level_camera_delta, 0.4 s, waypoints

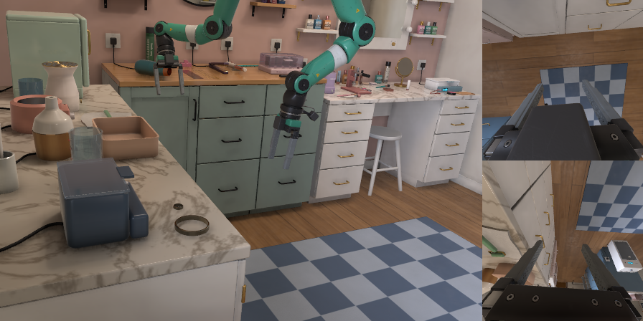R -243 373 1695, 19 88 -44, 92 0 39, 80. L 152 474 1293, -14 99 -7, -44 0 90, 80. Base. Camera 1349, 3 35 94, 100 -7 0

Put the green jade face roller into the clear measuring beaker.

R499500499500500500500 L499500499500500500500 B608496518
